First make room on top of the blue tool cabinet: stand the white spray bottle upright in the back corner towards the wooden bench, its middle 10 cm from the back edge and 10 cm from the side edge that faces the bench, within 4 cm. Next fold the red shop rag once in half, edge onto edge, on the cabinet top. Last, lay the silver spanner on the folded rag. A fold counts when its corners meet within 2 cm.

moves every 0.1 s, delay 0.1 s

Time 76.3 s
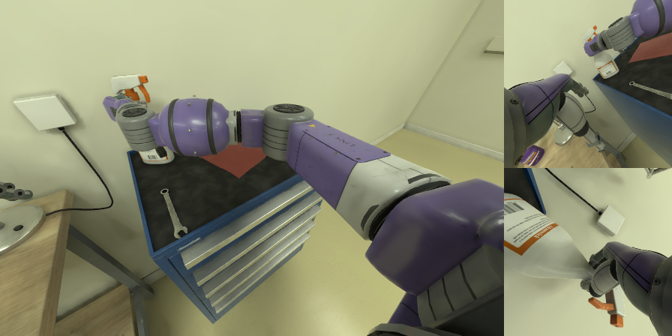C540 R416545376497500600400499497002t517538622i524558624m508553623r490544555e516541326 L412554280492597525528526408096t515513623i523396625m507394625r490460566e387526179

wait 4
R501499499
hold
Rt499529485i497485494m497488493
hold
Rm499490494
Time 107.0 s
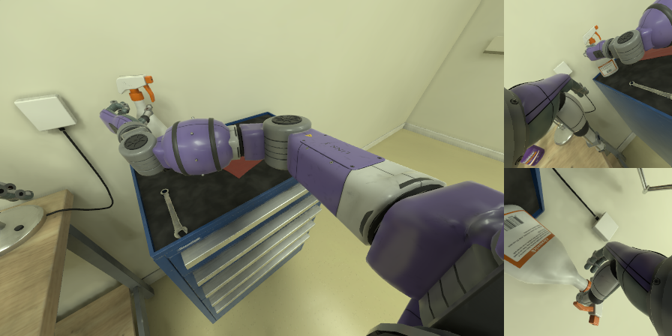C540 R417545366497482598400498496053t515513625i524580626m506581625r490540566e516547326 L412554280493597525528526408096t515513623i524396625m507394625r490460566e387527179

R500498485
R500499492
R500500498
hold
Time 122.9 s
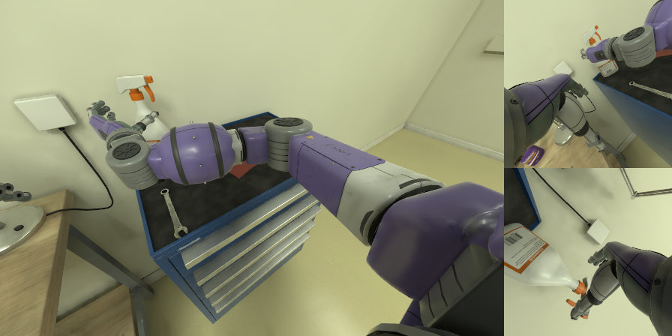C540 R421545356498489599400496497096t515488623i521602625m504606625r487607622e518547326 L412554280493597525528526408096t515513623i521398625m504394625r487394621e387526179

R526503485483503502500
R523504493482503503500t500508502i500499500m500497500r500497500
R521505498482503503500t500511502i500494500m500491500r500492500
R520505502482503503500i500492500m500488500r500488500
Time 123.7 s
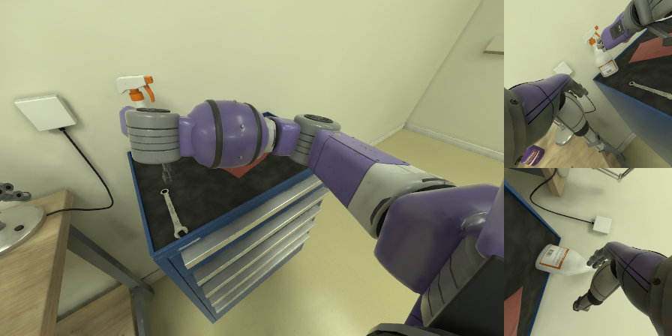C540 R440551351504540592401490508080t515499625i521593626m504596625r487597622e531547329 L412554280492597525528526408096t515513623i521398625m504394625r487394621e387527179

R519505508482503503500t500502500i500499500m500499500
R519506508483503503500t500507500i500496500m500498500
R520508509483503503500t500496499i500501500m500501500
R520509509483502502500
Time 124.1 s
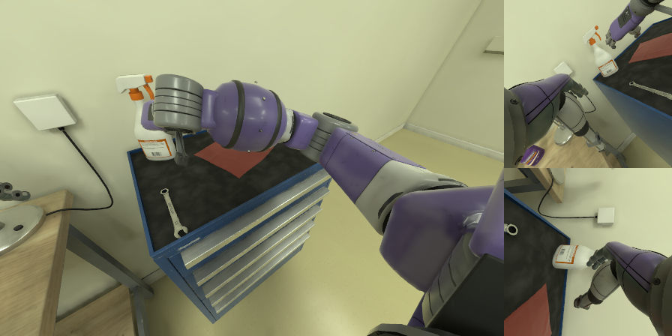C540 R450555355505566575402489516072t515505625i521591626m504592625r487594622e542547330 L412554280492597525528526408096t515513623i521398625m504394625r487394621e387526179

R522511510482502502500
R522512510482503503500
R523512510483503503500
R524514511483503503500
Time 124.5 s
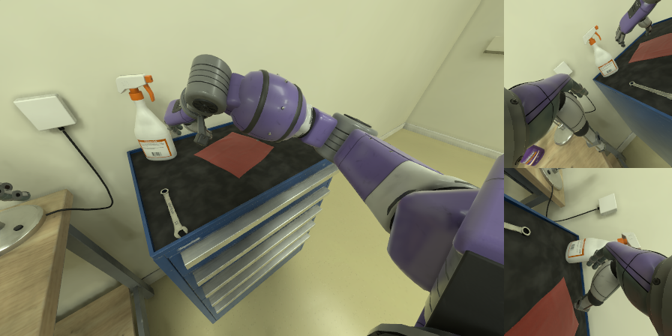C540 R460560358505584554403491523077t515500624i521593626m504593625r487594622e552548329 L412554280493597525528526408096t515513623i521398625m504394625r487394621e387526179

R526517511482502503500
R527520512482502503500e526500494
R528521513482503502500
R528521513483503502500
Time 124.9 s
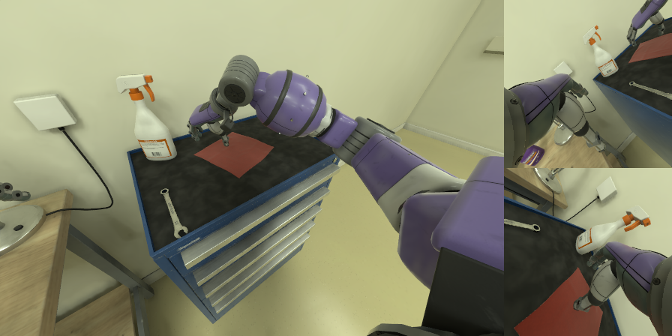C540 R469567361503594534404493527078t515500624i521593626m504593625r487594622e560549327 L412554280493597525528526408096t515513623i521398625m504394625r487394621e387526179

R527521511483502503500
R526520511484502503500
R520515509488502502500
R513510506492501501500
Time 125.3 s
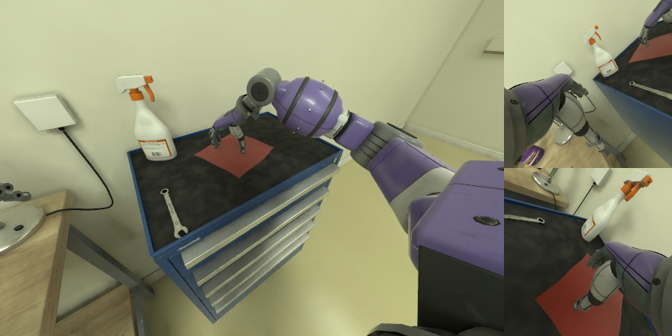C540 R481577366499600508405497532078t515500624i521593626m504593625r487594622e568550324 L412554280493597525528526408096t515513623i521398625m504394625r487394621e387526179

R506505503496501500500
R502502501
hold
hold
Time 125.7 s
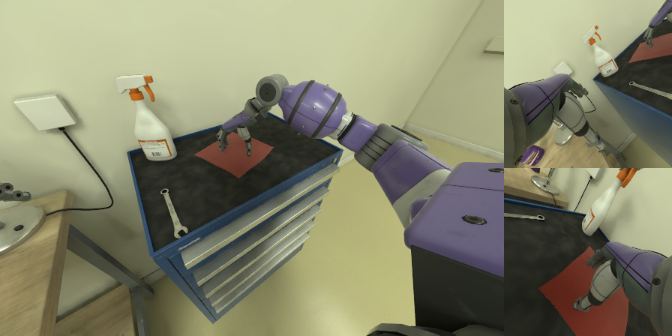C540 R485580367499600500406499534078t515500624i521593626m504593625r487594622e570551324 L412554280492597525528526408096t515513623i521398625m504394625r487394621e387526179

hold
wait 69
R501508500
R501516500
R500520500
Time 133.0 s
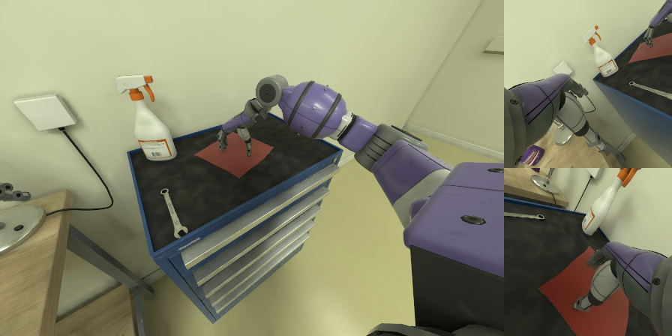C540 R485581367499600500406499534078t515500624i521593626m504593625r487594622e570551324 L412554280492597525528526408096t515513623i521398625m504394625r487394621e387526179

R500519501
R500516500
R500510499
R498504495500505500500
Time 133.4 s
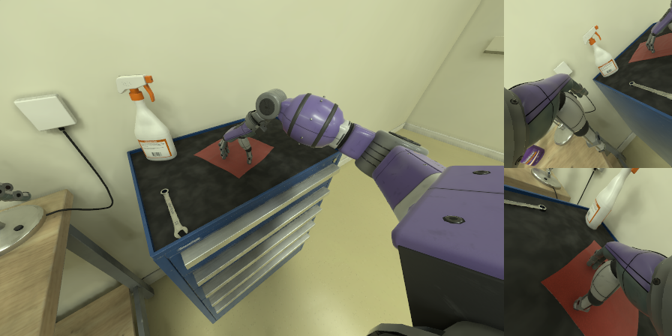C540 R485589367499600500406499534078t515500624i521593626m504593625r487594622e571554322 L412554280492597525528526408096t515513623i521398625m504394625r487394621e387526179

R496502490500510500500
R494502487500513500500
R493502486500514500500
R494502487500512500500t501501501
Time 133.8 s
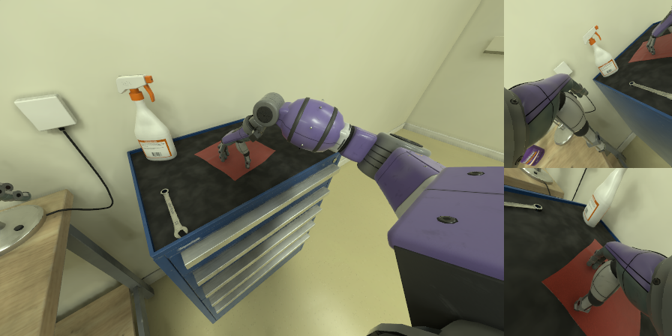C540 R484590364499600501411499545078t514500624i521593626m504593625r487594622e572555322 L412554280492597525528526408096t515513623i521398625m504394625r487394621e387526179

R495502489500510500500
R497502494500506500500t502501501
Rt502502500
Rt502503500i500499500m500499500r500495500
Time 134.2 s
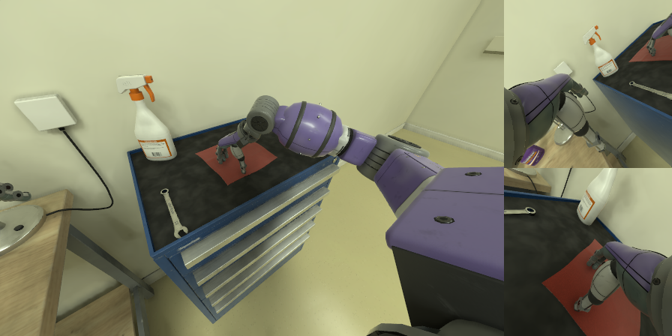C540 R482590360500600501418499558079t514499625i521593626m504593625r487594622e572555322 L412554280492597525528526408096t515513623i521398625m504394625r487394621e387526179

Rt502509501i500496500m500497500r500494500
Rt502515501i500492500m500495500r500494500
Rt501511501i500495500
Rt501507500r500497500
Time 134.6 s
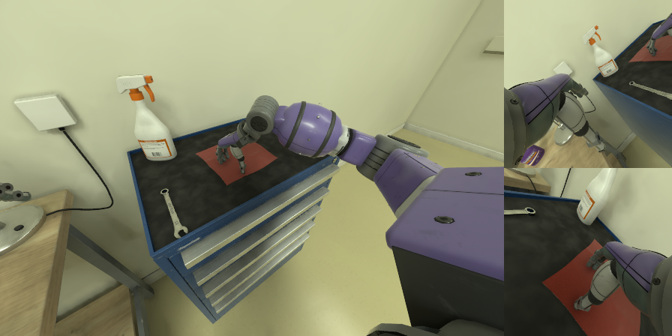C540 R482589360500600501418499558068t514505625i521587626m504590625r487588622e571555322 L412554280492597525528526408096t515513623i521398625m504394625r487394621e387526179

Rt500494499i500506500m500503500r500505500
Rt501491499i500507500m500505500r500507500
Rt501491499
Rt501493499
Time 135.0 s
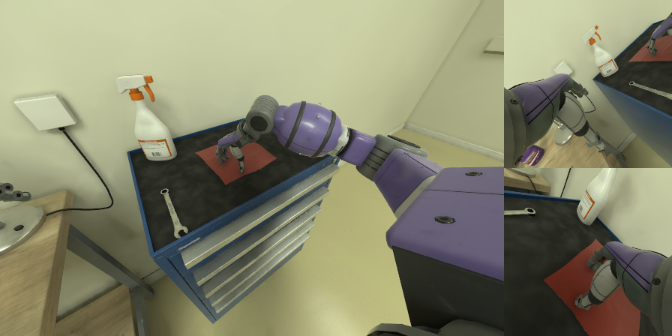C540 R482590360500600501418499558072t514503624i521591626m504591625r487591622e571555322 L412554280492597525528526408096t515513623i521398625m504394625r487394621e387526179

hold
Rt501496500
hold
Rm500502501
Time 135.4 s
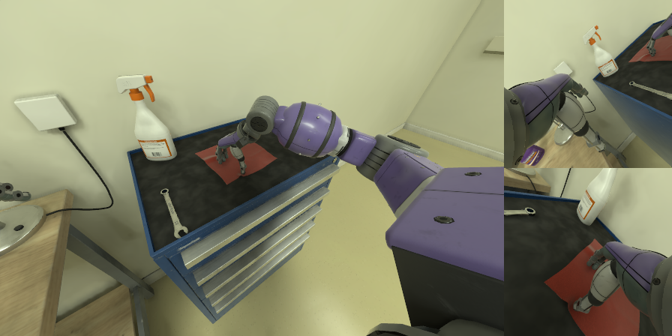C540 R482590360499600501418499558079t515499624i521593626m504592625r487594622e572556322 L412554280492597525528526408096t515513623i521398625m504394625r487394621e387526179

Rt500499500
hold
Rt501500500m499503500
hold
Rt500501500
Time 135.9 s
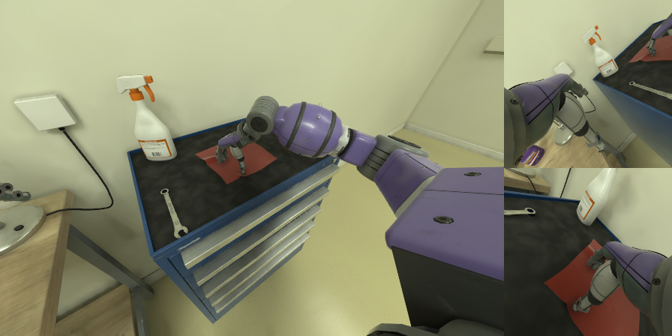C540 R482590359499600501418499558080t515498624i521593626m504593625r487594622e572555322 L412554280492597525528526408096t515513623i521398625m504394625r487394621e387526179

hold
Rt500501500
Rt500502500m500502500
hold
hold
Rt500502500
hold
Rm501502500
Rm501501500
hold
Rt500502501
hold
hold
hold
hold
Rm499500500
hold
hold
Rt500502500m500499500
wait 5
Rt500503500
hold
hold
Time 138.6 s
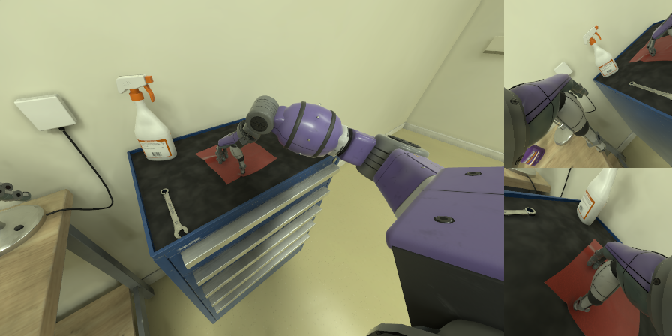C540 R482590360499600501418499558077t515501624i521593626m504593625r487594622e572555322 L412554280492597525528526408096t515513623i521398625m504394625r487394621e387526179

hold
hold
hold
Rm500499501
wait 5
Rt501501501
Rm501500500
Rt501501500
Rm500500499
hold
hold
Rt500500501
hold
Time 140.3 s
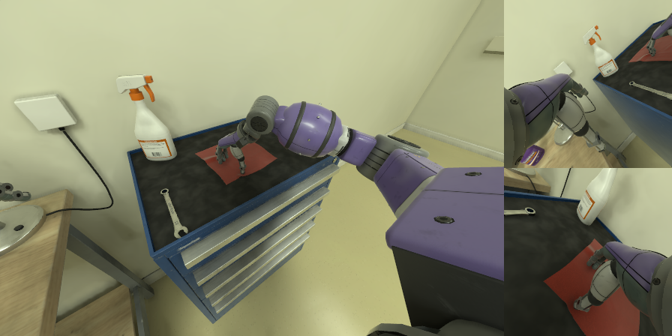C540 R482590360499600501418499558077t515501624i521593626m504593625r487594622e572555322 L412554280492597525528526408096t515513623i521398625m504394625r487394621e387526179

hold
hold
Rt500500499
hold
Rt500499499
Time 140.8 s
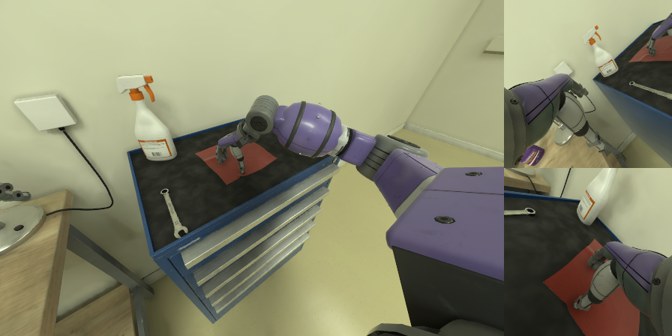C540 R482590360500600501418499558077t515501625i521593626m504593625r487594622e571555322 L412554280492597525528526408096t515513623i521398625m504394625r487394621e387526179

hold
Rt501499500
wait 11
Rt500500501
hold
hold
hold
hold
hold
hold
Rt501500499
hold
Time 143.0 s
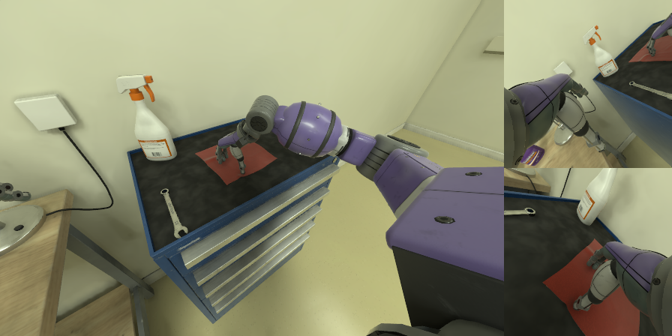C540 R482590360500600501418499558078t515500625i521593626m504593625r487594622e571555322 L412554280492597525528526408096t515513623i521398625m504394625r487394621e387526179

hold
R500501500 L501500502t500497501i500499499m500501500r500501500
R500497500 L507502510499498500500t500489502i500504500m500506500r500507500
R500493500 L513505521498496499500t500483502i500509500m500512500r500512500
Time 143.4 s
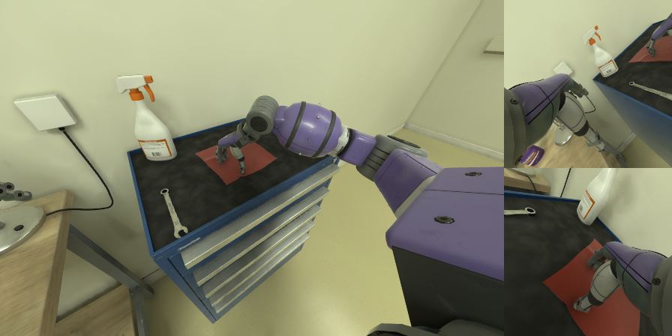C540 R482590359500600501418499558078t515500624i521593626m504593625r487594622e571555322 L412554281492597525529526408096t515511623i521399626m504394625r487394621e387526180

R501488501 L521507532497495498500t500486501m500512500r500512500
R501485501t499500500 L526509540496494498500t500490499i500504498m500512500r500512500
R503484505500502500500e500491502 L529510543496494498500t500491499i500506499m500512500r500512500e505491571
R506486510499503500500t499505500i500499499m500497500r500497500 L529510543496494499500t500496500i500510500m500511500r500505500e512493567
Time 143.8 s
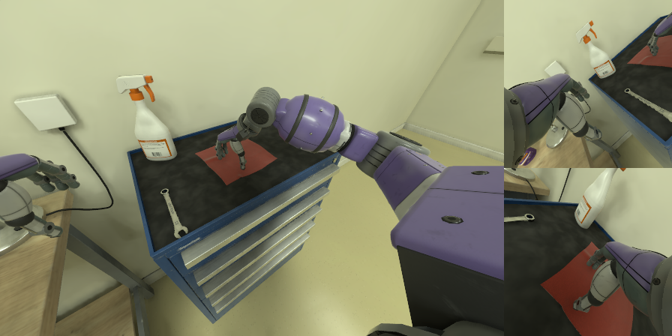C540 R482584360499600501419499558078t515500624i521593626m504593625r487594622e571554322 L422557295493598519537520409071t515494624i521408625m504409625r487410621e385524202

R510491516500505501500t500507500i500493499m500491500r500492500 L529511544497494499500t500496500i500505500m500505500r500505500e519495566
R512497520500506500500i500489500m500490500r500489500 L529512543497494498500i500504500m500503500e522497558
R513498522500507500500t500506500i500493500m500495500r500495500 L529512543497494498500t500495500i500500499
R513499522500507500500t500502500i500498500m500500501r500496500 L528513543497494498500t501488499i500505500m500503500
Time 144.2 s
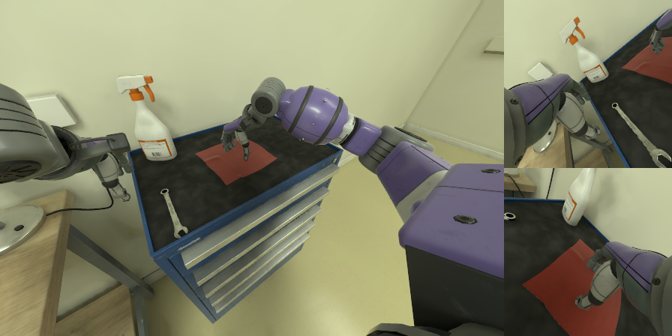C540 R487581369499600501424499566062t515507624i521584625m504584625r487585622e572551323 L436563317495599512547513413057t515489624i521416625m504417625r487416621e395522236

R514500522500506500500t500508500i500497500m500499500 L528513543498495499500t500498500i500501500m500501500
R514499523500506500500t500502500i500499500m500498500 L529514543498495499500t500503500i500501500e536505544
R514499523500506500500t500505500i500497500 L528514542498495499500m500499500e538504539
R513499522501505500500t500499500i501500500 L528515543498495498500e542507537
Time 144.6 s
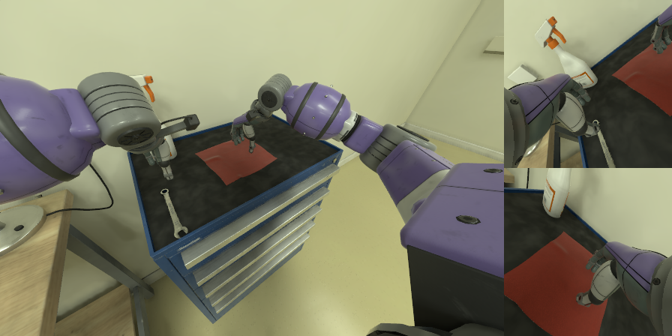C540 R493580379499600500431499572056t515512624i521582625m504583625r487583622e572550323 L449569336496600506554508416054t515487624i521418625m504418625r487417621e412524256

R512499520501504500500 L526516542498496498500e544508533
R511500519500504500500i500501500 L527517543498496499500
R510500516500504500500 L526515541499496499500
R508499512501503500500 L524514537499496499500
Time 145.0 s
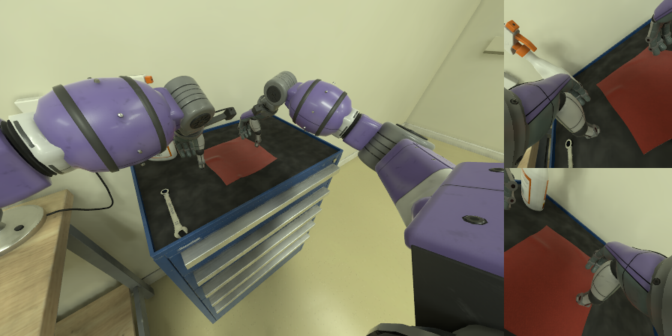C540 R498580387499600500436499577056t515511624i521582625m504583625r487583622e571550323 L461577354498600502560502420056t515488624i521418625m504418625r487417621e433529270

R505500509501502500500 L518511528499497499500
R504500506 L513508520
R502500503500501500500 L505504511
L501501504501500500500
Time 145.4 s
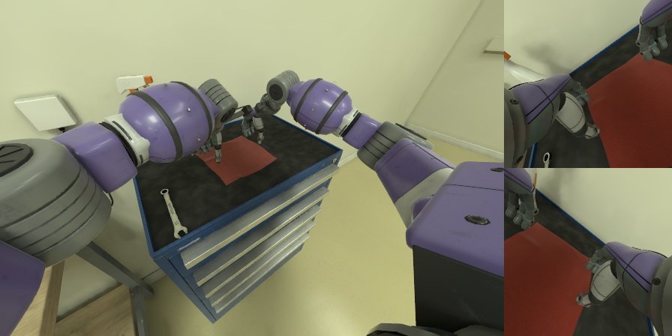C540 R500580390499600501437499578056t515511624i521582625m504583625r487583622e571550323 L467580363499600500562500422056t515488624i521418625m504418625r487417621e448531275

hold
L499500501
R500500500
hold
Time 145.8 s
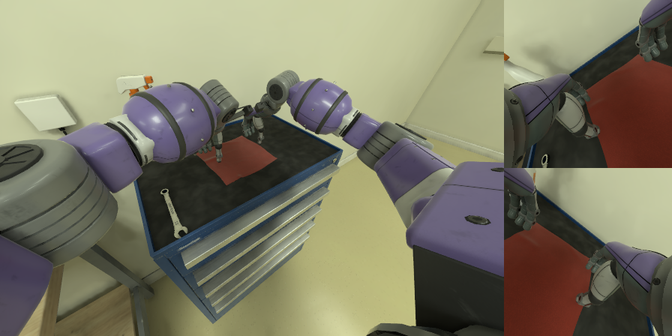C540 R500580390499600501438499578056t515511624i521582625m504583625r487583622e571550324 L467580363499600501562501422056t515488624i521418625m504418625r487417621e450532275

hold
R500508500 L500509500
R501517501 L500517500
R501521501 L500520500
R500518500 L500518500
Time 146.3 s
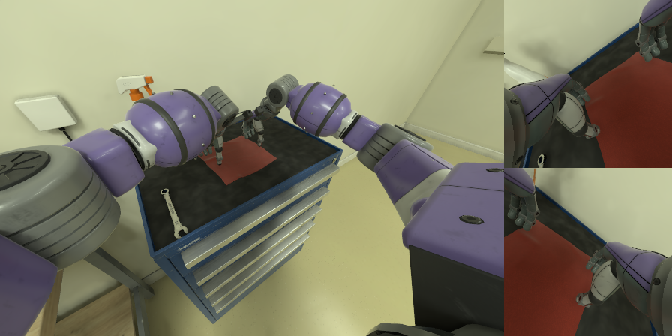C540 R500585390499600501438499578056t515511624i521582625m504583625r487583622e571552323 L467585363499600501562501422056t515488624i521418625m504418625r487417621e450535275

R500515500 L500515499
R500510500 L500509500
L500506500
R500504500
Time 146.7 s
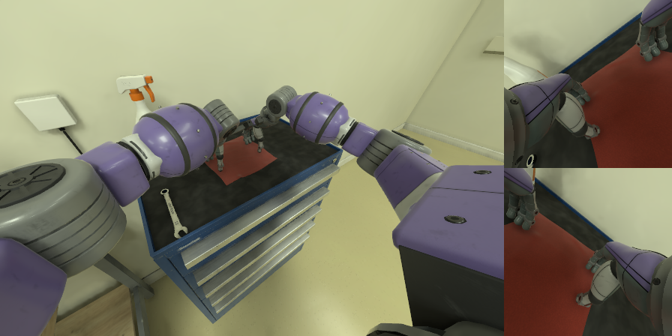C540 R500590390499600501438498578056t515511624i521582625m504583625r487583622e571553323 L467590364499600501562501422056t515488624i521418625m504418625r487417621e450537275

hold
Rt500502500i500499500r500496500 Lt500496500i500502500m500501500r500505500
Rt501510500i500495500m500498500r500494500 Lt501488499i500506500m500503500r500507500
Rt501517499i500491500m500495500 Lt501481498i500510500m500505500
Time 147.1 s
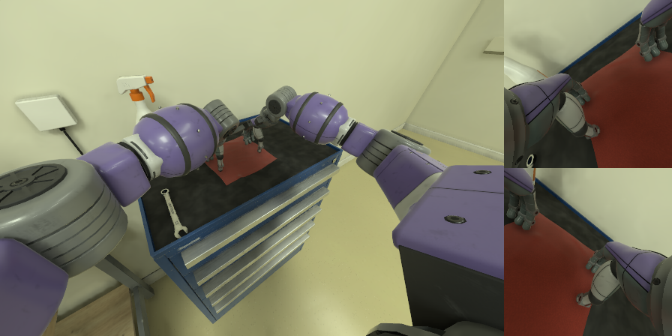C540 R500590390499600501438499578056t515511624i521582625m504583625r487582622e571553323 L467590364500600501562501422055t515488624i521418625m504418625r487418621e450537275

Rt502522497i500488499m500493499 Lt501479497i500511499m500506499
Rt501519497i500489499m500492499r500496500 Lt501483497i500511498m500508499r500504500
Rt501511498i500492499m500493499r500493500 Lt500493499i500507499r500506500
Rt500501500i500496500m500495500r500492500 L500503499t500501501m500504500r500507500
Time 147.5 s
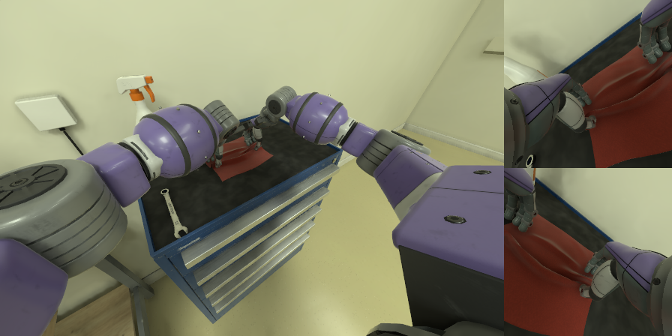C540 R500590390499600501438498578027t516531622i521571624m504576624r488577622e571553323 L467590364499600501562502422026t516467622i521429624m504424624r487424621e450538275

Rt499497501r500493500 Lt499505502i500500501m500502501r500506500
Rt499495502i500500501m500498501r500495500 Lt499506502m500502501r500505500
Rt499495502
Rt500494502i500502501m500500501r500501500 Lt500506501i500498501m500500501r500499500
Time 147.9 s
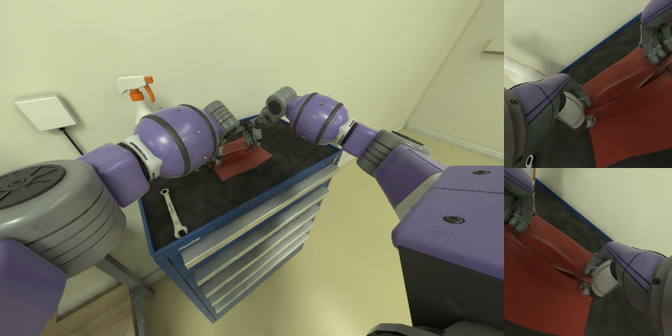C540 R500590390499600502438498578022t516532622i521567625m504571624r488567622e571553323 L467590364499600502562502422023t516468623i521432624m504429624r487433621e450538275

Rt500491501i500505500m500503500r500505500 Lt500509502i500496501m500497501r500495500
Rt500489501i500507500m500504500r500508500 Lt500511502i500494501m500496501r500492500
Rt499489501 Lt500511502i500494501
Rt499490501 Lt500511501i500495500m500497500
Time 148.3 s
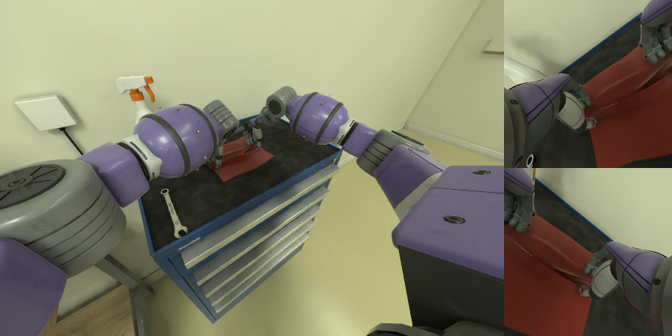C540 R500590390499600501438498578030t515527623i521571625m504573625r488571622e571553323 L467590364499600501562502422029t515473623i521429625m504428625r487428622e450537275

Rt500491501 L501504500t499511501i500496500m499498501
Rt500492501 Lt500510501
Rt500498501i500498500m500498500r500498500 Lt500503500i500502500m500502500r500503500
Rt500504500m500499500r500495500 Lt501495500m500501500r500505500
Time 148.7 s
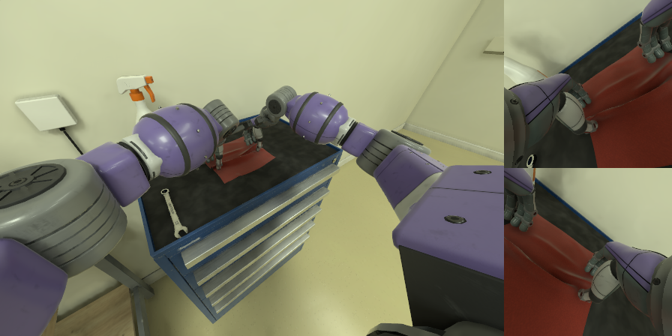C540 R500590390499600501438498578040t515519624i521574625m504574625r487575622e571553323 L467590364499600501562501422041t515480624i521424625m504425625r487425622e450537275

Rt501513498i500494499m500497499 Lt501486498i500507499m500503499
Rt502520496i500491498m500496499 Lt502479496i500509498m500504499
Rt500500501i500500501m500500501r500500499 Lt502480495i500510498m500505499r500502500
Rt500501500i500498500m500498500r500496500 Lt501490498i500506500m500504500r500503500
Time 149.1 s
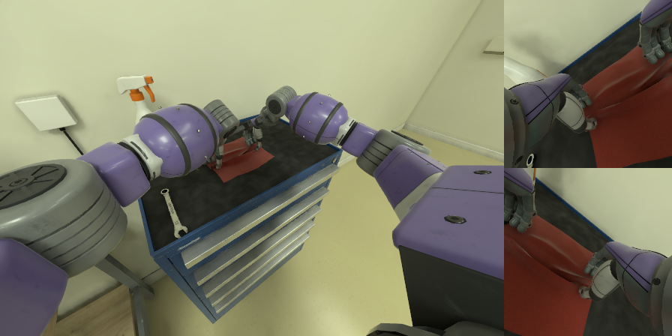C540 R500590390499600501438499578025t516529623i521569624m504571624r488570622e571553323 L467590364499600501562501422026t515470623i521430624m504428624r487430622e450538275

Rt500505499i500495500m500496500r500495500 Lt500499500r500504500
Rt501509497i500492498m500495499 Lt499503502i500500501m500502501r500504500
R501502500500500500500t501510497i500493498m500495499r500497500 L500503500500500500500t499502501i500501500m500502500r500504500
Rt501509498i500494499m500496500r500497500 L500503500500500501500t500499500i500502499m500503500r500503500
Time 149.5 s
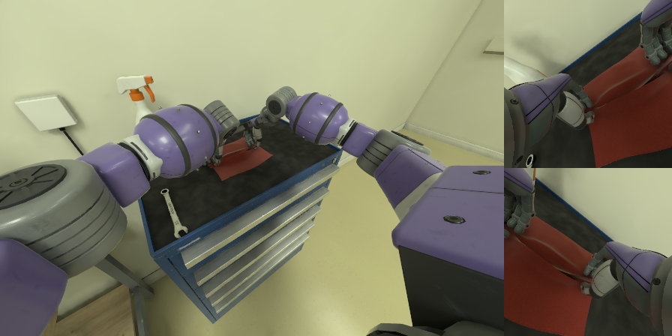C540 R500590390499600501438498578012t516537621i521562624m504566624r488565622e572553322 L467590364499600502562502422012t516462621i521436624m504433624r487434622e450538275

R500501500501500501500i500495499m500497500 L501502499500500501500t500497499i500503499m500503500r500503500
R500501500t500505499m500497500r500497500 L500502499501500501500t501491498i500506499m500504500
R500501500501500501500t500504499i500496499m500496500r500497500 Lt501491498i500506499
R500501500501500501500t500505499i500496499r500497500 L500502500501500500500t501492498i500505499m500503500r500501500
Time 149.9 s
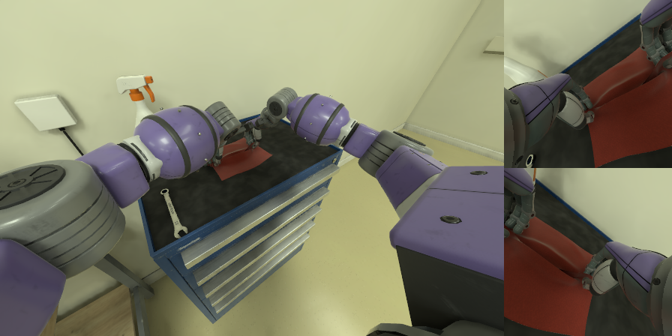C540 R500590390498600503437496578001t517544620i521558623m504562623r488562622e573554322 L467590363497600503562504422003t516457620i521440623m504437624r487438622e449538275

R501501500501500501500i500495499m500497500r500497500 L501501500501500501500t500494498i500505499m500503500r500503500
Rt500505498i499494499m500498500r500497500 Lm500503500
Rt500505498m500498500r500497500 Lr500503500
Rt500506498m500498500 Li499505499m500502500r500502500
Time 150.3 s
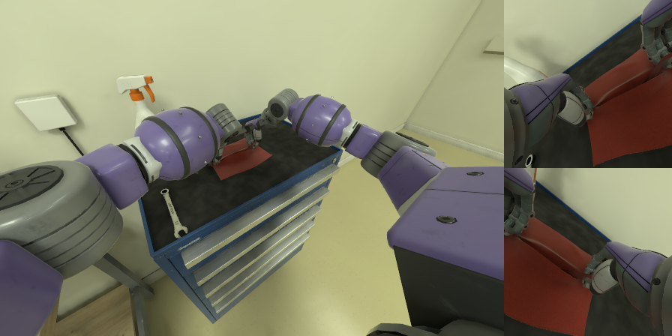C540 R500590390497600504437495578000t517544620i521558623m504559623r488559622e573554322 L467590364496600504562505422000t516454620i521441624m504440624r487440622e449538275

R500501500t500507498i500493498m500498500r500498500 Lt501494498i499506498m500503499r500502500
R500500500t501508497m500497500 L500501500i500507498
R500496501t501508497i500492498r500498500 L500497500t501493498i500507498r500502500
R500491501t501509497 L500492500m500503500
R500489500i500491497m500498499 L500489500i499506498
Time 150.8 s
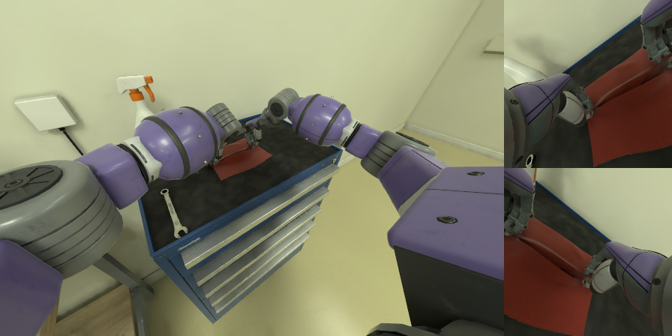C540 R500589390497600504438495578000t516544621i521557624m504556624r488556622e573553322 L467589363496600504562505422000t516451620i521444623m504442623r487443622e449537275

R500490499t501510496m500497499r500498500 L500490499t501494497m500503499r500501500
Ri499490497 L500495500t501493497i500507498r500502500
R499498500 L499498500m501503499
Rt501510496 L500500500
